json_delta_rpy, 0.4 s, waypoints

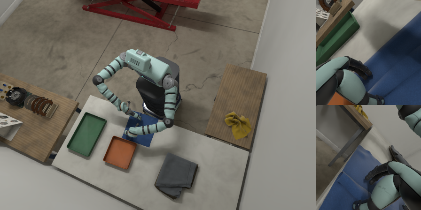R 430 77 22, -1 13 -99, -3 99 13, 48, tips 13 9 104, 18 70 105, 3 70 105. L 587 112 23, -6 12 -99, -38 92 14, 48, tips 13 -9 105, 18 -69 106, 4 -69 105. Base. Camera 639 628 1580, -24 -28 -93, -55 83 -10

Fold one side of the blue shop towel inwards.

{"right": {"position": {"x": -15.8, "y": 74.3, "z": 8.4}, "grip": 0.59, "thumb": {"thumb_x": -0.1, "thumb_y": 0.1, "thumb_z": 0.0}, "index": {"index_x": 0.0, "index_y": 0.2, "index_z": -0.4}, "middle": {"middle_x": -0.3, "middle_y": -0.2, "middle_z": 0.3}}, "left": {"position": {"x": -19.7, "y": 84.6, "z": 9.0}, "thumb": {"thumb_x": -0.2, "thumb_y": 0.6, "thumb_z": -0.4}, "index": {"index_x": 0.0, "index_y": -0.8, "index_z": -0.6}, "middle": {"middle_x": -0.4, "middle_y": 0.2, "middle_z": -0.1}}, "base": {"forward": 0.1, "left": -0.1, "turn_left": 0.0}}
